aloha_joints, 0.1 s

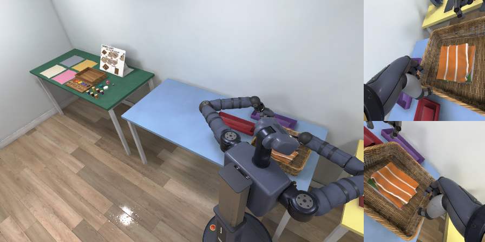R joints 96 20 -93 113 59 -73 72, 478 55 200, 1 0 -100, 88 47 1, 21, tips 15 22 125, 15 72 125, 7 44 74, -10 40 66, -21 39 59. L joints 88 80 -83 117 86 -58 10, 489 310 207, 0 1 -100, -87 49 0, 26, tips 15 -19 125, 15 -75 126, 6 -44 75, -10 -40 66, -22 -39 60. Torso joints 679. Base. Camera -512 -366 1336, 33 65 -69, 84 -54 -10
[1.533, 1.391, -1.451, 2.046, 1.498, -1.014, 0.170, 0.27, 0.015, -0.019, 0.125, 0.015, -0.075, 0.126, 0.006, -0.044, 0.075, -0.010, -0.040, 0.066, -0.022, -0.039, 0.060, 1.668, 0.345, -1.623, 1.970, 1.028, -1.269, 1.250, 0.22, 0.015, 0.022, 0.125, 0.015, 0.072, 0.125, 0.007, 0.044, 0.074, -0.010, 0.040, 0.066, -0.021, 0.039, 0.059, 0.679, 0.000, 0.000, 0.000]

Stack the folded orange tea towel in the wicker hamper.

[1.533, 1.391, -1.451, 2.047, 1.498, -1.014, 0.170, 0.27, 0.015, -0.018, 0.125, 0.015, -0.075, 0.126, 0.006, -0.044, 0.075, -0.010, -0.040, 0.066, -0.021, -0.039, 0.060, 1.628, 0.302, -1.646, 1.935, 0.960, -1.270, 1.306, 0.17, 0.016, 0.027, 0.124, 0.016, 0.068, 0.124, 0.007, 0.044, 0.073, -0.010, 0.040, 0.065, -0.021, 0.039, 0.059, 0.679, 0.000, 0.000, 0.000]
